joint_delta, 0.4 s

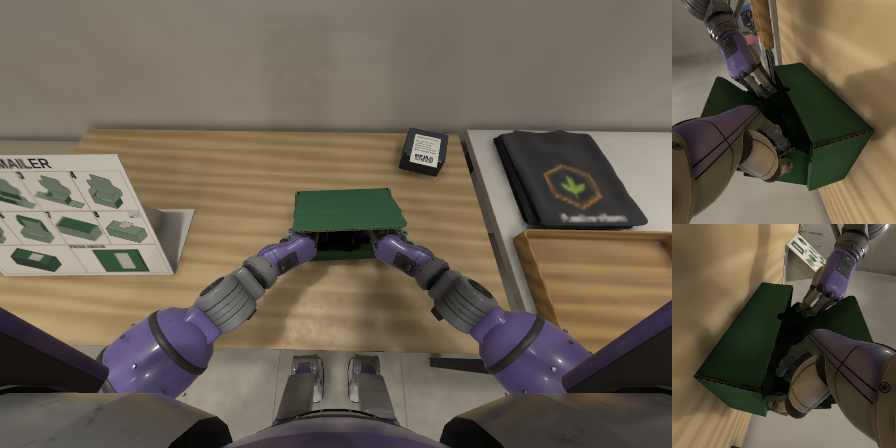R joints -10 40 -27 121 -22 -9 -26, 356 -122 882, 90 -7 -43, 13 99 10, 29, tips 15 22 125, 24 66 125, 6 66 125, -10 41 62. L joints -6 37 -33 125 -18 -18 -35, 353 84 893, 90 9 -43, -11 99 -4, 0, tips 15 -43 123, 23 -56 125, 6 -55 124, -10 -43 56. Torso joints 511. Base. Head 0 62. Camera 100 0 1387, 47 0 -88, 0 -100 0

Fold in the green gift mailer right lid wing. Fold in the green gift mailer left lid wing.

R347568635601521519541503t500500500i500504500m500504500r500500504 L503500498499501498500500t502483493i499508497m500505498r500500500 B500500500
